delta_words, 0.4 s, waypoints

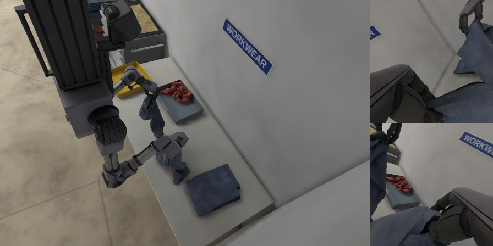R 144 1204 698, 10 97 24, 38 -26 89, 0, tips 23 61 116, 24 82 129, 5 47 125, -13 68 122, -33 69 110. L -26 1181 1004, 26 96 -6, -94 26 23, 2, tips 15 -32 124, 21 -49 125, 5 -49 127, -11 -45 121, -28 -48 109. Base. Camera 2415, 13 81 57, 99 -16 0

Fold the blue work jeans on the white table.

R right 2 up 1t497510494i500498500m500489494r500500500l500500500 L right 1 up 1 tipaway 0 close 2t505461481i498521490m500513493r500503498l500499500 B597461500
